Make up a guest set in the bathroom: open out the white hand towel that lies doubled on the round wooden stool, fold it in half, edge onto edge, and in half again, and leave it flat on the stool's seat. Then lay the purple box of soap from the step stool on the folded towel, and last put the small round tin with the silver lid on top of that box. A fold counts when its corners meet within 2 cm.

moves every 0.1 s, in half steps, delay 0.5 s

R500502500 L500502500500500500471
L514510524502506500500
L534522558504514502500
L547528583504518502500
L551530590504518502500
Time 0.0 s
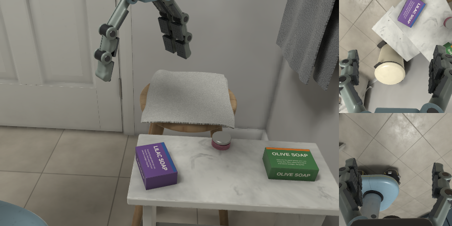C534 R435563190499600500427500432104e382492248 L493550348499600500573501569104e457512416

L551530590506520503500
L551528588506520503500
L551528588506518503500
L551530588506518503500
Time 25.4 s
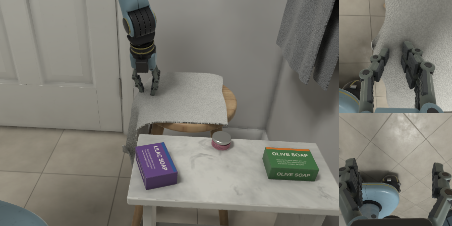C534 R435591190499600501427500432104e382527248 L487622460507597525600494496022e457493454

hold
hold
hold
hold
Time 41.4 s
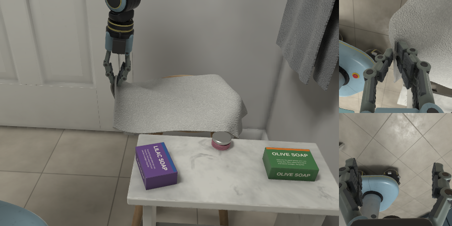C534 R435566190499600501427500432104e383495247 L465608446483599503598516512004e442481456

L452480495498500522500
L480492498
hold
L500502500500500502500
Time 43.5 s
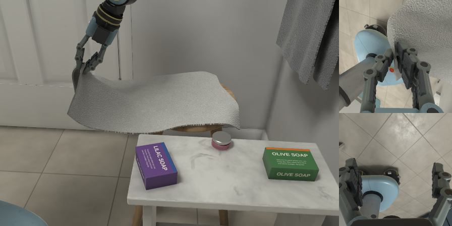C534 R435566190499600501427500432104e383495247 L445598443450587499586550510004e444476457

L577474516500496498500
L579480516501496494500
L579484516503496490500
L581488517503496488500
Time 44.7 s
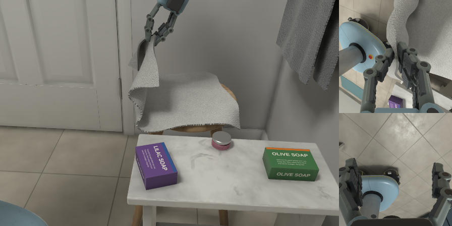C534 R435566190499600501427500432104e383495247 L493580452458591497589542518004e471464449

L584534519508498467500
L579532516507498469500
L549522509506500481500
hold
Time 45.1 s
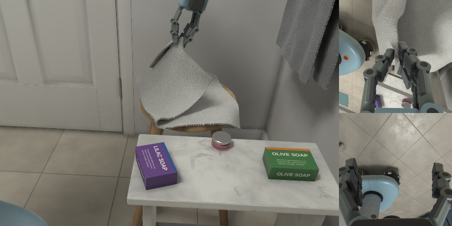C534 R435566190499600501427500432104e383495247 L511583456478598501595521521004e470470448

L502504502502500496500
hold
hold
hold
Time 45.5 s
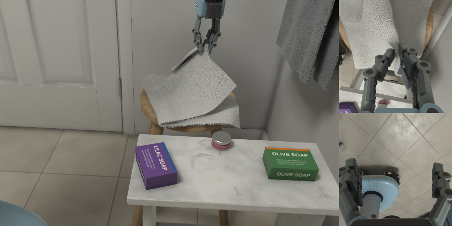C534 R435566190499600501427500432104e383495247 L528590460499600505597499523004e469482443

hold
hold
hold
hold
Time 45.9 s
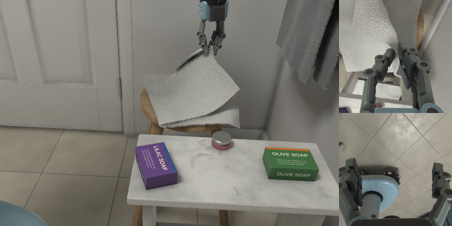C534 R435566190499600501427500432104e383495247 L530591461503600507597495523004e469483442

hold
hold
hold
hold
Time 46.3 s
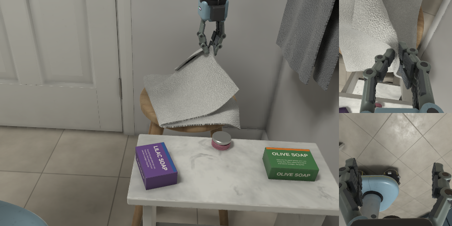C534 R435566190499600501427500432104e383495247 L530591460503600507597495523004e469483442

hold
R500510500e500508500 L500508500e500500504
R500524500e500526500 L500522502e502514504
R498542502e500544500 L500540502e502530500
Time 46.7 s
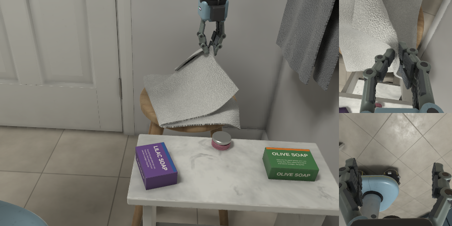C534 R435566190499600501427500432104e383495247 L530591460503600507597495523004e469483442

R498554502e500548498 L500552500e503546494
R500550500500500500500e502544498 L500550500e503544494
R500542498e502544498 L502542502e502536498
R500538500500500500500e500548500 L502538502e504530502
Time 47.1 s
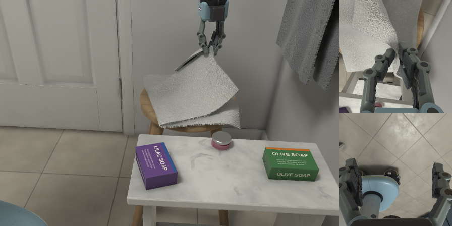C534 R435566190499600501427500432104e383495247 L530591460503600507597495523004e469484442

R500538500e500552502 L500538500e504530502
R500532498e498554502 L500534498e503524506
R502516498e498546502 L502522498e505508511
hold
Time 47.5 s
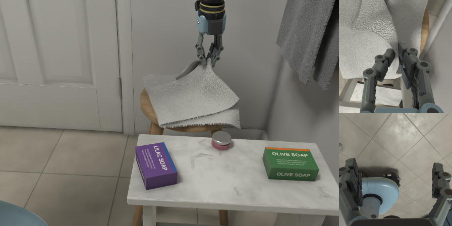C534 R435576191498600501427500432104e383504247 L530601460503600507597496523004e469493440

hold
hold
hold
hold
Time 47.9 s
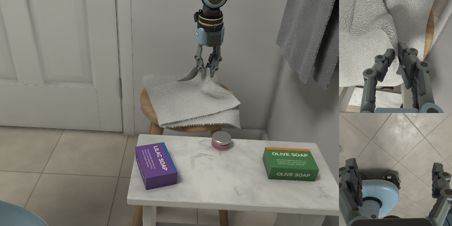C534 R435584190498600501427500432104e382515248 L530608461503600507597496523004e470500441

hold
hold
L504502502
L521498506500500496500
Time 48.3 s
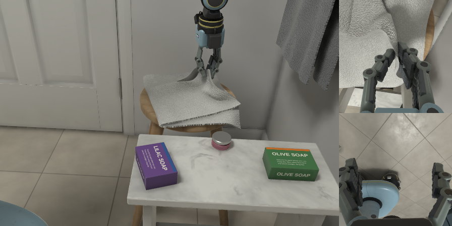C534 R435584190499600501427500432104e382518248 L530609460503600507597495523004e470500441

L541494510501500494500
L551492511501500494500
L549492511501498494500
L529496507
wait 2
